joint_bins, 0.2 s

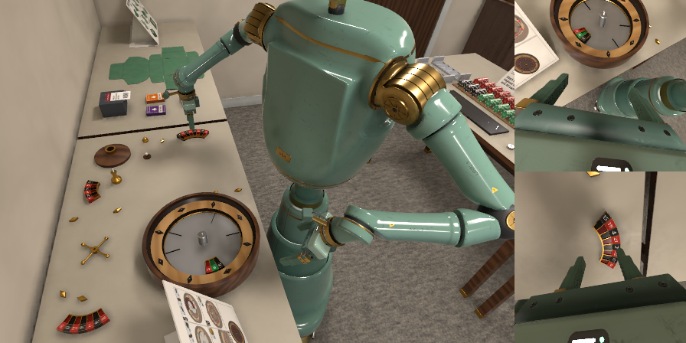R joints -52 54 27 95 84 -73 29, 141 -578 929, 1 1 -100, -36 -93 -1, 57. L joints -18 58 -20 132 72 -55 -13, 267 194 1026, 27 -58 -77, -90 -43 0, 110. Torso joints 527. Base. Camera 669 512 1754, -47 -56 -68, -78 62 3

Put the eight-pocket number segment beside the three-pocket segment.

134 124 124 109 128 136 116 133 127 128 128 128 128 128 128 255 128 128 128 128
